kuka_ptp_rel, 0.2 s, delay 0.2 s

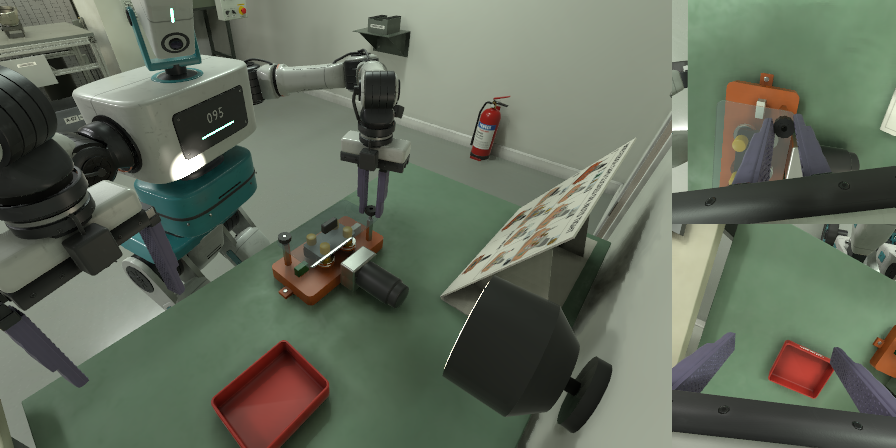R joints -4 117 22 106 -59 98 -156, 357 -408 222, 0 0 -100, 0 100 0, 128. L joints 97 19 -83 83 -84 100 157, 489 63 122, 0 1 -100, 100 3 0, 27. Torso joints 240. Base. Camera 692 -508 575, -35 69 -64, 89 45 -1

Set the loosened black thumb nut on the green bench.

L: PTP_REL {A1 0.50, A2 -0.13, A3 0.27, A4 -0.34, A5 0.38, A6 0.50, A7 -0.10}
L: GRIP(16.6)
